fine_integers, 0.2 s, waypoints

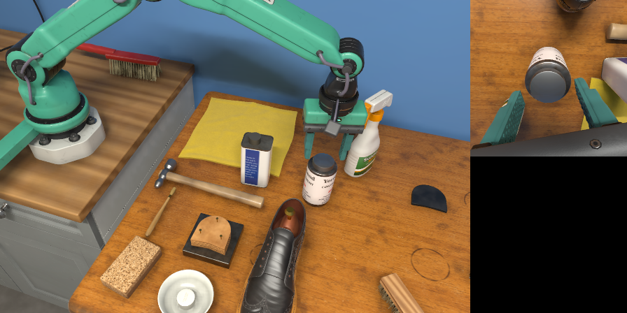R 599 69 945, 0 0 -100, -96 -27 0, 61. Camera 604 -533 1498, -23 67 -70, 95 32 0
59926,6911,94530,25012,-18995,-14,6065

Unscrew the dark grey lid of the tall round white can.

59928,6839,92333,25055,-19019,11,5765
